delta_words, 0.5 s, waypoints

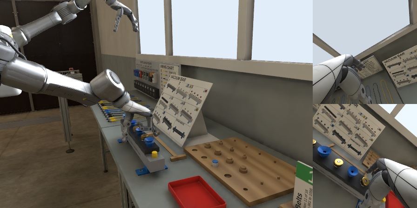R -73 320 809, -1 100 -1, 93 1 37, 73, tips 9 -10 133, 16 111 135, 7 47 80, -11 44 71. L -159 -91 1338, 0 100 0, -84 0 -54, 104, tips 9 10 133, 25 -112 135, 6 -113 135, -11 -113 131. Camera 415, -1 24 97, 100 5 0

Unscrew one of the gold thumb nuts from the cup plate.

R left 22 down 1 near 7 tipaway 0 close 1t500500500i500501500m500499501r500500499 L right 0
